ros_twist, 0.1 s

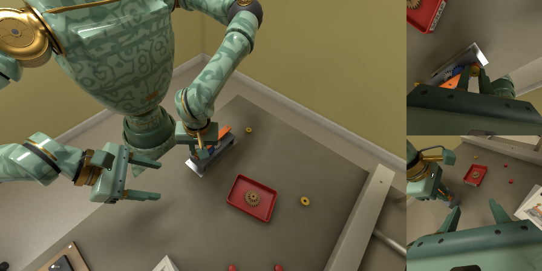R 482 -223 176, 51 58 -64, 75 -66 1, 66. L 465 -62 89, 0 1 -100, -76 -65 -1, 20. Base. Camera 676 -265 588, -39 42 -82, 73 68 0

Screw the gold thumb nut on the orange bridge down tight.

right_twist: {linear: {x: 0.000, y: 0.000, z: 0.000}, angular: {x: 0.00, y: 0.00, z: 0.00}}
right_gripper: {position: 0.066}
left_twist: {linear: {x: -0.006, y: 0.004, z: 0.000}, angular: {x: 0.03, y: 0.01, z: -2.10}}
left_gripper: {position: 0.000}
cmd_vel: {linear: {x: 0.000, y: 0.000}, angular: {z: 0.00}}
